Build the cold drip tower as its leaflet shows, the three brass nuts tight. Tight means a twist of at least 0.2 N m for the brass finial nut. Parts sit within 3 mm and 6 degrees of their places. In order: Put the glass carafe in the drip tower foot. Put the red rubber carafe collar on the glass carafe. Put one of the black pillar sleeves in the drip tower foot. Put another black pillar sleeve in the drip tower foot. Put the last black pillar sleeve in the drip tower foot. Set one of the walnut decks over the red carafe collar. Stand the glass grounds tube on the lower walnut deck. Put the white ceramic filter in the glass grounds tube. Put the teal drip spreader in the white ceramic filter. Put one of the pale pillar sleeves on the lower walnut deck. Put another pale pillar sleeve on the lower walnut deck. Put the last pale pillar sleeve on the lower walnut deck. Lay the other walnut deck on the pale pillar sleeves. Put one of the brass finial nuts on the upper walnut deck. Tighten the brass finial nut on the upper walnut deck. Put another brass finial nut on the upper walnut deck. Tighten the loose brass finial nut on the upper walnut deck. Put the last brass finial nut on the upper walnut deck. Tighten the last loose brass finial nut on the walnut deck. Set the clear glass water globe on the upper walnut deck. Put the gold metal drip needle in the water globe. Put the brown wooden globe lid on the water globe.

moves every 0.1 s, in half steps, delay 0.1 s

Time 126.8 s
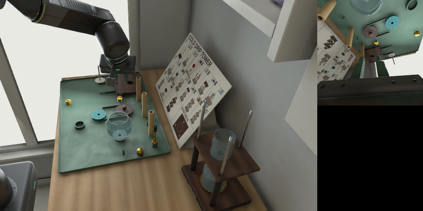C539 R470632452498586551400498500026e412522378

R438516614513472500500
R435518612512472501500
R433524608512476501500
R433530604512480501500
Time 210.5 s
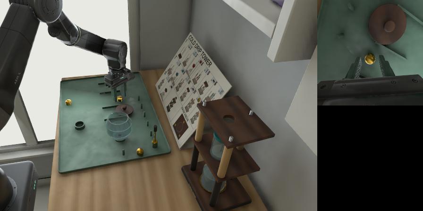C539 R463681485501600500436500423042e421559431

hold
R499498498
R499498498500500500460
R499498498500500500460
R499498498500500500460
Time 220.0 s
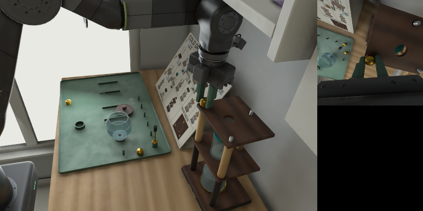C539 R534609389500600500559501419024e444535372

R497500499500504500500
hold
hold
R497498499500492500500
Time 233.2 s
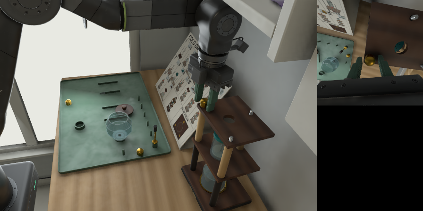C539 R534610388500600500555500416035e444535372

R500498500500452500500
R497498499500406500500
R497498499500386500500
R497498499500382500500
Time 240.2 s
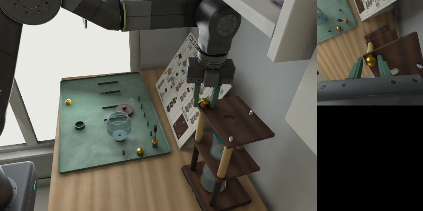C539 R534611388500600500600500507035e444535373

R498500501500388500500
R497498499500390500500
R499498498500390500500
R499498498500388500500
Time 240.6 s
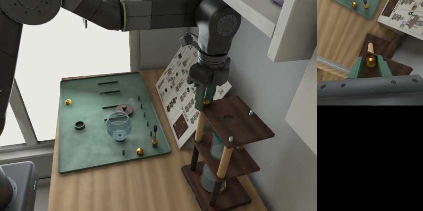C539 R534611388499600499562501579035e444535373

R497498499500388500500
R497498499501390502500
R497498499501390502500
R497498499500388500500
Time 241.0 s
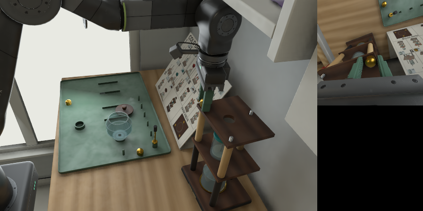C539 R535611388499600499473500596035e445535372

R497498499500388500500
R497498499500388500500
R498498501500390500500
R497498499500390500500
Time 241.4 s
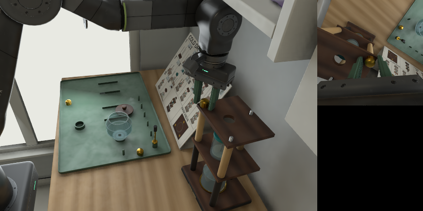C539 R535610389500600499410500544035e445535372

R497500499500388500500
R497500499500388500500
R497498499500396500465
R497498499500436500500
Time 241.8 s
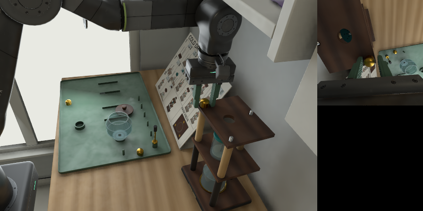C539 R534611389500600499404500474035e445535372

R497498499500478500500
hold
hold
hold
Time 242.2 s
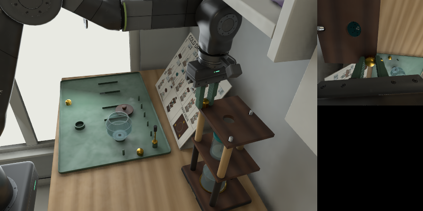C539 R535611389500600499410500456025e445535373

R495498498500500500500
hold
hold
R495498498500546500500
R497500497500594500500
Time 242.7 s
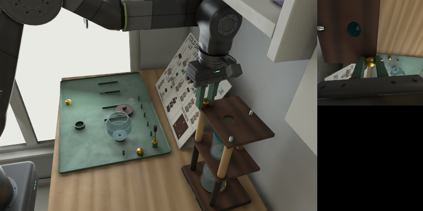C539 R535611389501600499405500467025e444535373

R497498497500612500500
R497498497500612500500
R497500497500612500500
R497500497500614500500
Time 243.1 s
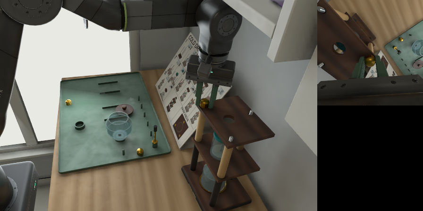C539 R535611389500600499407501538024e445535373

R497500497500614500500
R497500497500614500500
R497500497500612500500
R497500497500612500500
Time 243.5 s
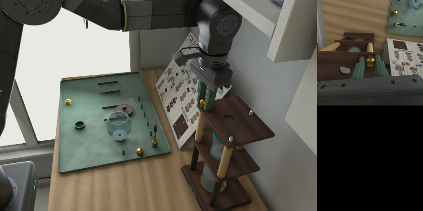C539 R535611389500600499466501594024e445535373

R497500497500614500500
R497500497500614500500
R497500497500614500500
R497500497500614500500
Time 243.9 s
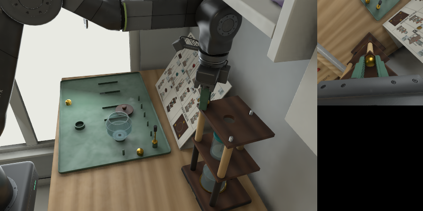C539 R535611388500600500547501588024e445535373

R497500497500612500500
R497500497500612500500
R497500497500614500500
R497500497500610500500
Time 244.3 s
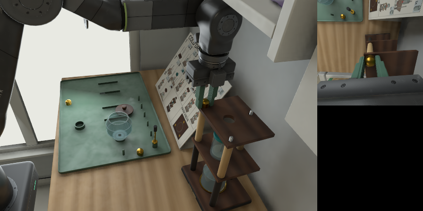C539 R534611388499600500597501525024e445535373

R497500497500584500500
R497498499500460500500
hold
hold
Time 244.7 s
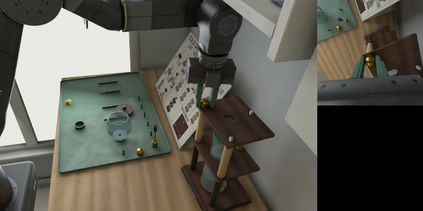C539 R534611388500600500599500510025e445535372

hold
hold
R498498501500526500500
R498498501500552500500
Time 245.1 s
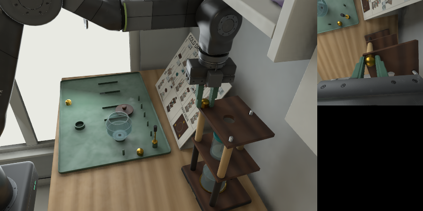C539 R534611388499600500600501507025e445535373

R497498499500496500500
hold
hold
hold
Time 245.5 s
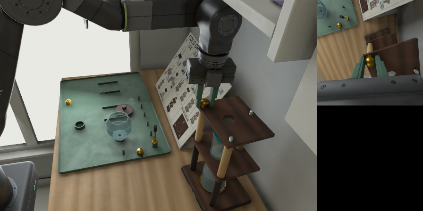C539 R534611389500600500600500509025e445535373

hold
R497498499500524500500
R497496499500548500500
R497496499500558500500
R497496499502560499500
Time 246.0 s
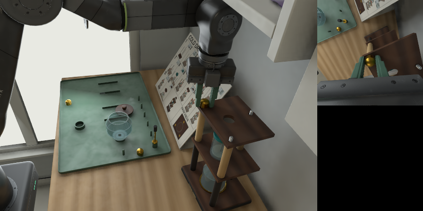C539 R534611389499600500600501492026e445535373

R497496499500560500500
R499496498500558500500
R497498499500558500500
R499498498500554500514
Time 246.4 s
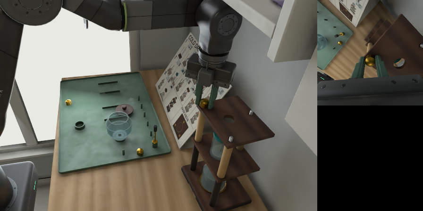C539 R534610389500600501584500446024e445535373

R497498499500534500512
R499498498500514500500
hold
hold
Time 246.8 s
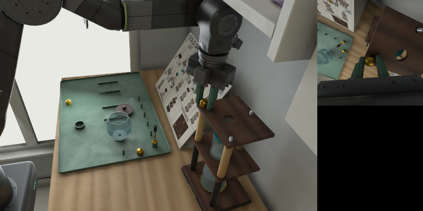C539 R534610389500600500571500430037e445535373

hold
hold
hold
hold
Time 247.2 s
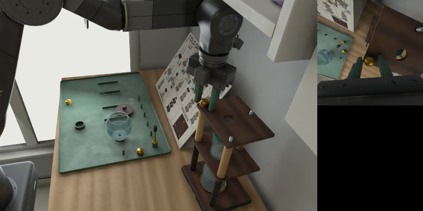C539 R534610389500600500571500430037e445535373

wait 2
R497486499
R496476500
R495474498
R494480496
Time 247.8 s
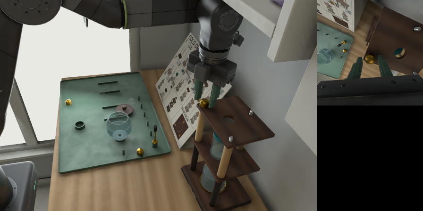C539 R534607389500600500571500430037e444534372

R489488494
R480496490500498500500
R464506479501494502500
R446516468503488503500
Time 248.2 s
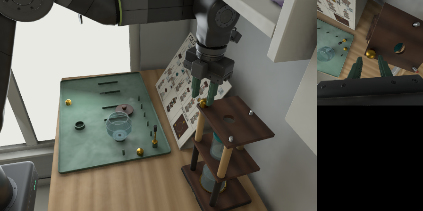C539 R531606387500600500572500431037e442533371

R423526458506476504500
R408534454508462507500
R401544458512452508500
R404554469514448507500
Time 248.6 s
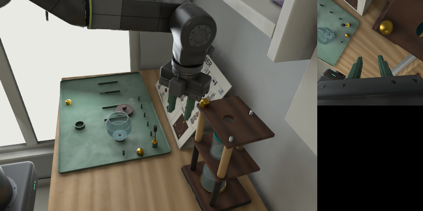C539 R514612378495600505585507448037e431526365

R411564488517448503500
R423572509520450500505
R437582531522452496500
R451592551523454494500
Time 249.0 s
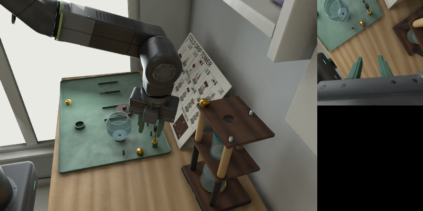C539 R495630378490598518599512490037e423522362

R467596568524458489500
R480594575525464486500
R490594575521474488500
R501592568514484491500
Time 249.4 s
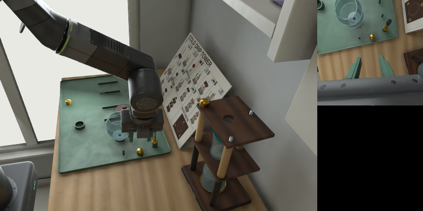C539 R490648392491595530599504516042e429525366

R502584552506492495500
R496570535
R496550520
R497530512
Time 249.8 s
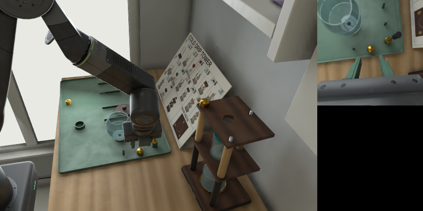C539 R490667402492594533598500522042e442534376

R500514504
hold
hold
hold
hold
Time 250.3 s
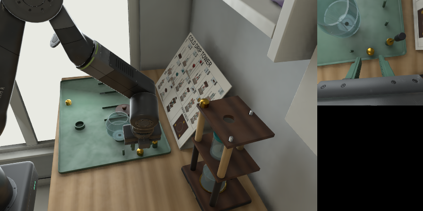C539 R490669403493594533598500522042e444535376

hold
hold
R499498498
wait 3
R497506503500504500500
R497514508501508502500
R496526515501510502500
R495532518500510500500
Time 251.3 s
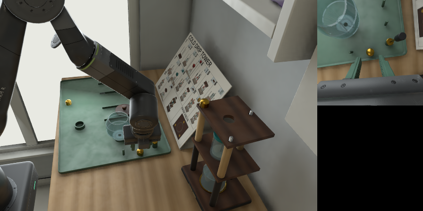C539 R490670404493594534598501519042e445536377

R495528513
R494520507
hold
R498502501
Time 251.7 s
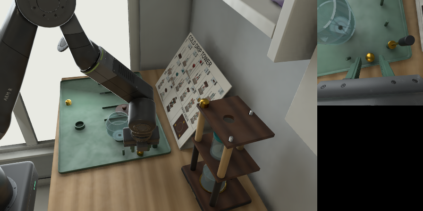C539 R490676407494594534599501514042e448539381

hold
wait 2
R498502501
R498506501
R499508503
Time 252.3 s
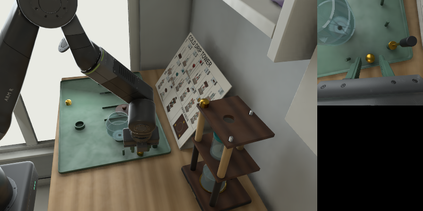C539 R490677407494594534599501514042e448540381

R497508503
R497508503
R499508503
R499508503
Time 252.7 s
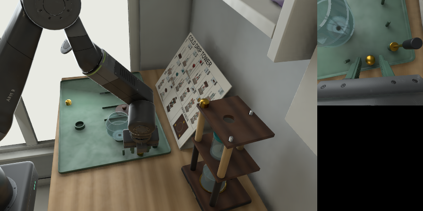C539 R489679408494594534599501514042e449541382

R499508503
R498504501
hold
hold
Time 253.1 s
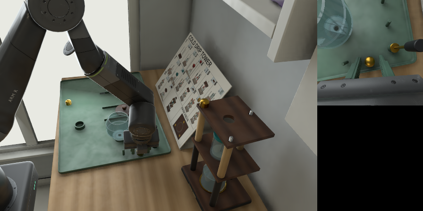C539 R490681409494594534599501515042e450542383

hold
R497498499500500500460
hold
hold
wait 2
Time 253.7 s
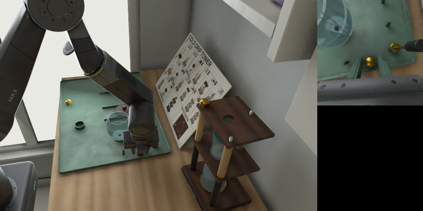C539 R489681409494594534599501515025e450542383

hold
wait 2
R499486498
R501468497
R499442498498494496500
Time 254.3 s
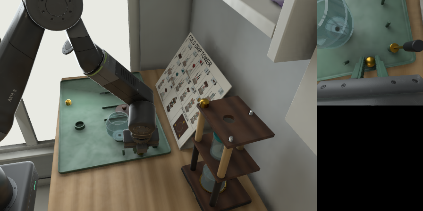C539 R490678409494594534599501515025e448540382

R499420498496482491500
R501402502492462482500
R506394508488444475500
R509398514484430470500
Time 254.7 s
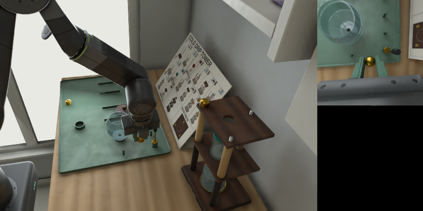C539 R490661409497596529594492534025e438532379

R509408516481420469500
R512418516479416470500
R516424517477416473500
R522428519474416477500
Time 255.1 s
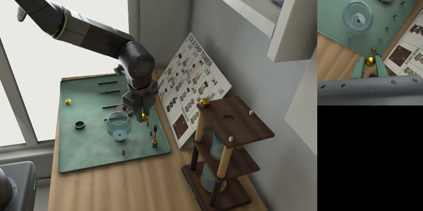C539 R493642412506599516554484582025e424525376

R528434522473414479500
R535440523472414482500
R540444524471416485500
R547448520471418489500
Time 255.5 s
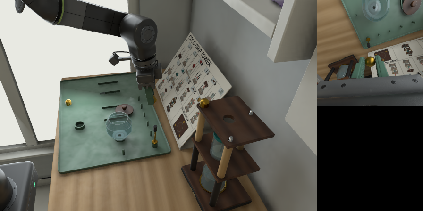C539 R500628417515599501491500600025e420524378

R552450518468418493500
R559454513467420495500
R564456506469422499500
R568460495468424502500
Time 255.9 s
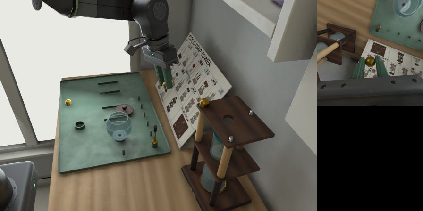C539 R512617421522597489437522574025e424527383

R570464485469426503500
R571468472470428507500
R570472461469430510500
R567476449470432512500
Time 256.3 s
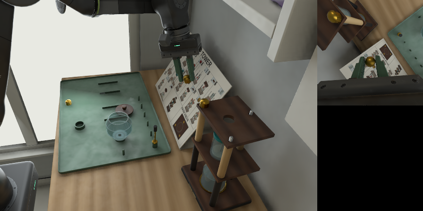C539 R530609417526594480406530517025e434533387

R566476443471432513500
R567480436474434514500
R568484429474436514500
R570486423474440514500
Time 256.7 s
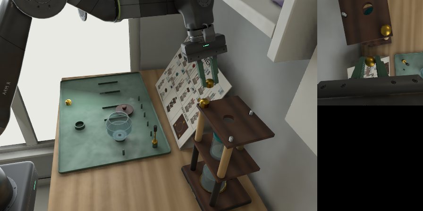C539 R543606405527593474406519470025e441537386

R569486420476448515500
R566488423484460512500
R560488428488472508500
R548492442494484505500
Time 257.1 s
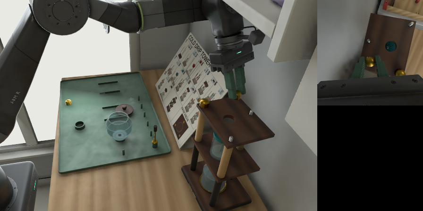C539 R558603389527591470422503438025e452544382

R535500457496492502500
R521506475
R509506485
hold
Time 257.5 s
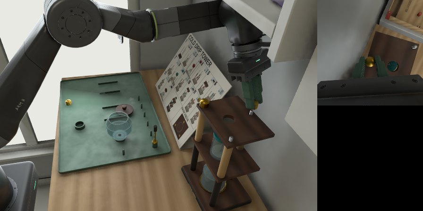C539 R565604381528591469425500434025e459548380

hold
R497500499
R497500499
hold
hold
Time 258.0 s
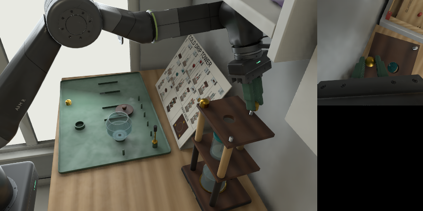C539 R565605381528591469425500434025e459549379

R496498500
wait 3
R497500499
R497504497
R495506498
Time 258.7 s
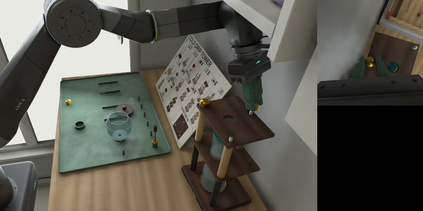C539 R565605381528591469425500434025e459548379

R495506498
R497504497
R497506497
R497508499501500502500
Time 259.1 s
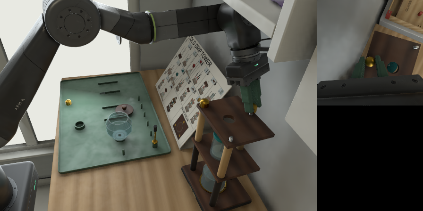C539 R565607380528591469425501434025e458548379

R497508499
hold
R497498499
hold
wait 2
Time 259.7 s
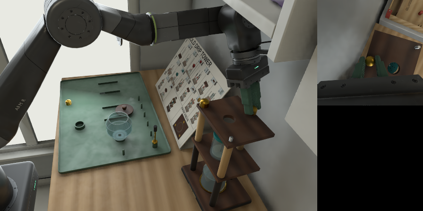C539 R565608380527591470425500434024e459548379

hold
hold
R497498499500500500514
R497498497500500500511
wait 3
R497498499
hold
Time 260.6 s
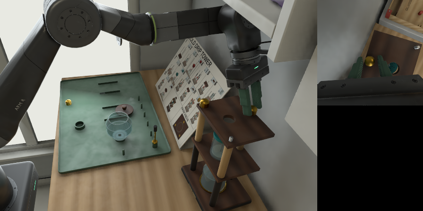C539 R565608380527591470425500434035e459548379

R498498501504496505500
R496500500512490512500
R497500499518486516500
R497500499519486518500
R496500502518486520500
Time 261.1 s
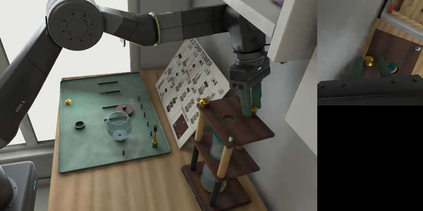C539 R564608380522595478429500429035e461550377

R496500502518486520500
R496500502517488518500
R496498500515490517500
R496498500511490515500
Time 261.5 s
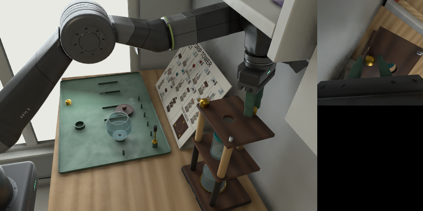C539 R564608381509599493437500422035e467555375

R496500500509492511500
hold
hold
hold
